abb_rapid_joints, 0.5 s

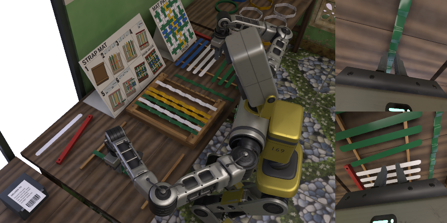R joints 95 102 -77 120 -81 106 -145, 274 -442 88, 0 0 -100, 26 97 0, 25. L joints 93 50 -91 90 92 -91 25, 489 268 22, 0 0 -100, 27 96 0, 19. Torso joints 237. Base. Camera 83 900 1206, 21 -62 -76, -95 -32 0
T_ROB_R: MoveAbsJ [95.2,101.7,-76.6,120.5,-81.3,106.4,-145.2], vmax, fine, tool0;
T_ROB_R: g_MoveTo 24.6;
T_ROB_L: MoveAbsJ [93.5,50.3,-91.4,90.3,92.2,-91.2,24.6], vmax, fine, tool0;
T_ROB_L: g_MoveTo 18.5;
Set_torso [237.5];
Set_base [0.0,0.0,0.0];

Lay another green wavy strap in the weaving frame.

T_ROB_R: MoveAbsJ [95.3,101.7,-76.5,120.4,-81.2,106.5,-145.2], vmax, fine, tool0;
T_ROB_L: MoveAbsJ [99.3,48.6,-89.6,90.5,96.3,-97.2,26.9], vmax, fine, tool0;
T_ROB_L: g_MoveTo 13.3;
Set_torso [236.7];
